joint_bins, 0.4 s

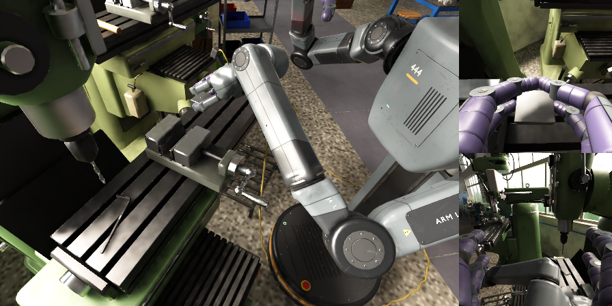R joints 19 54 24 140 -88 60 -85, 464 -118 1439, 68 73 -7, 73 -69 -1, 151, tips 22 -87 176, 22 87 176, -22 87 176, -22 -87 176. L joints 60 10 -56 98 -145 73 -61, 636 -252 1128, 60 -50 -62, -64 -77 0, 0, tips 22 10 169, 22 -3 167, -22 -37 176, -22 36 176. Torso joints 680. Camera 670 401 1575, -14 -65 -74, -99 16 5

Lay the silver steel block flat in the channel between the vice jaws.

128 128 128 128 128 128 128 255 128 128 128 128 128 128 128 128 128 128 128 128 129 147 146 123 148 124 105 0 128 128 128 128 128 128 128 128 128 128 128 128 128
